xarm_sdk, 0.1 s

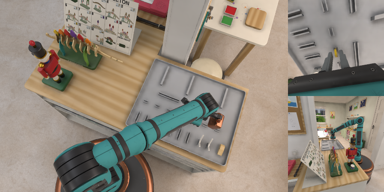R 499 -318 43, 0 0 -100, 100 0 0, 22. Base. Camera 135 -189 1146, 32 13 -94, 39 -92 1
arm.set_servo_cartesian([499.0, -318.1, 43.5, -179.9, -0.2, 90.2])
arm.set_gripper_position(166)
base.move(0.0, 0.0, 0.0)

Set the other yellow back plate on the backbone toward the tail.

arm.set_servo_cartesian([499.0, -317.1, 43.1, -179.9, -0.2, 90.2])
arm.set_gripper_position(0)
